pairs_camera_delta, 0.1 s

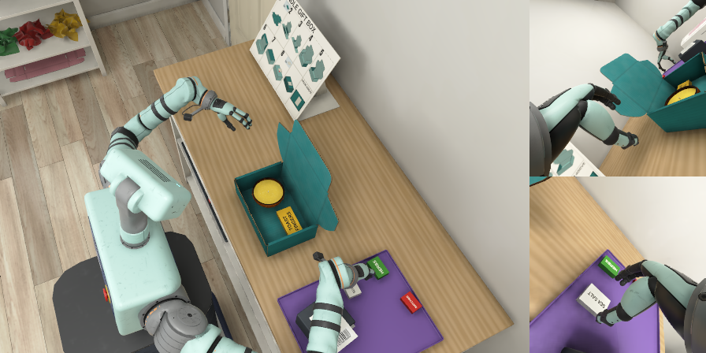R 254 295 1338, -1 54 84, 92 -33 22, 63, tips 13 2 105, 18 77 106, 3 77 106. L -79 -160 1508, 57 65 50, -69 5 72, 60, tips 12 -3 104, 18 -76 105, 3 -76 105. Base. Camera 2202, 1 -54 -84

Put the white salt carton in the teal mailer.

R: position x=+0 y=+5 z=+8 grip=+1 thumb thumb_x=+0 thumb_y=+0 thumb_z=+0 index index_x=+0 index_y=+0 index_z=+0 middle middle_x=+0 middle_y=+0 middle_z=+0 | L: position x=+0 y=+0 z=+0 grip=+1 thumb thumb_x=+0 thumb_y=+0 thumb_z=+0 index index_x=+0 index_y=+0 index_z=+0 middle middle_x=+0 middle_y=+0 middle_z=+0 | base forward=+0 left=+0 turn_left=+0.0
